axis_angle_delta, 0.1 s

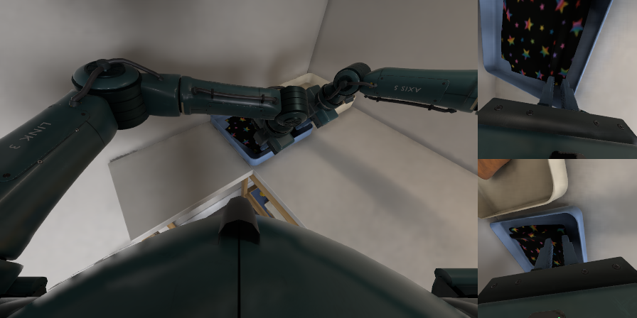R 579 -198 849, 32 32 -89, -76 -48 -44, 20. L 483 -70 849, 39 15 -91, -73 -55 -41, 15. Base. Head 0 52. Camera 105 0 1248, 62 0 -78, 0 -100 0

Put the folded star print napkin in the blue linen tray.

right position: -0.8 -0.7 1.9; rotation: 0.19 0.97 0.12 0.1; gripper: 2.0
left position: -0.8 -0.3 2.0; rotation: 0.38 -0.16 0.91 0.1
base: 0.0 0.0 0.0
head: 0.1 -0.1
